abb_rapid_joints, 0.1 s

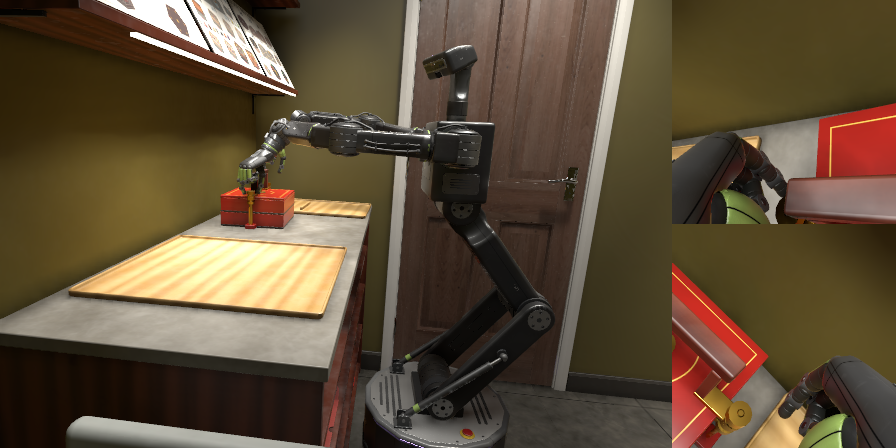R joints 103 36 -99 68 85 -58 25, 667 -217 1032, 0 0 -100, 98 19 0, 22, tips 15 21 124, 16 73 125, 6 43 74, -10 40 66, -21 39 59. L joints 92 3 -88 50 54 -85 79, 674 59 990, 0 0 -100, -85 -53 0, 18, tips 15 -23 125, 15 -70 126, 6 -43 74, -10 -40 66, -21 -39 60. Torso joints 402. Base. Camera 289 1425 1196, 7 -97 -22, -100 -8 4
T_ROB_R: MoveAbsJ [102.5,35.5,-99.1,68.0,85.2,-57.9,25.1], vmax, fine, tool0;
T_ROB_R: g_MoveTo 22.4;
T_ROB_R: Set_thumb [15.3,20.9,124.1];
T_ROB_R: Set_index [15.6,73.2,125.2];
T_ROB_R: Set_middle [6.4,43.4,74.4];
T_ROB_R: Set_ring [-10.3,40.2,65.8];
T_ROB_R: Set_little [-21.5,39.3,59.3];
T_ROB_L: MoveAbsJ [92.1,3.0,-87.9,49.5,53.8,-85.4,79.2], vmax, fine, tool0;
T_ROB_L: g_MoveTo 18.3;
T_ROB_L: Set_thumb [15.0,-23.4,124.5];
T_ROB_L: Set_index [15.5,-70.1,125.5];
T_ROB_L: Set_middle [6.1,-43.2,73.7];
T_ROB_L: Set_ring [-10.3,-40.4,66.0];
T_ROB_L: Set_little [-21.2,-38.8,59.7];
Set_torso [401.7];
Set_base [0.0,0.0,0.0];

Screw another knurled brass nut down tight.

T_ROB_R: g_MoveTo 22.5;
T_ROB_R: Set_thumb [15.4,20.7,124.2];
T_ROB_R: Set_index [15.5,73.2,125.1];
T_ROB_R: Set_middle [6.3,43.5,74.6];
T_ROB_R: Set_ring [-10.4,40.5,65.0];
T_ROB_R: Set_little [-21.1,39.1,59.3];
T_ROB_L: MoveAbsJ [92.1,3.1,-88.0,49.5,53.8,-85.4,79.2], vmax, fine, tool0;
T_ROB_L: g_MoveTo 12.5;
T_ROB_L: Set_thumb [15.0,-28.3,124.5];
T_ROB_L: Set_index [15.5,-65.2,125.5];
T_ROB_L: Set_middle [5.7,-43.6,73.7];
T_ROB_L: Set_ring [-10.3,-40.4,66.1];
T_ROB_L: Set_little [-21.0,-38.8,59.7];
